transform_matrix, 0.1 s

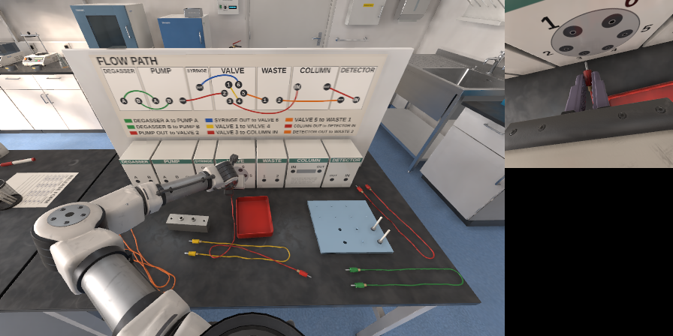R 831 84 57, 55 1 -84, 1 -100 0, 11. Base. Head 0 41. Camera 254 0 664, 75 0 -66, 0 -100 0
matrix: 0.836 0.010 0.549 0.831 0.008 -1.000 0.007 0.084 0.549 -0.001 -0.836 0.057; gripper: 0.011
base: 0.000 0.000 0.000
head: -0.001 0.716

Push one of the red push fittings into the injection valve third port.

gripper: 0.000
head: 0.002 0.716
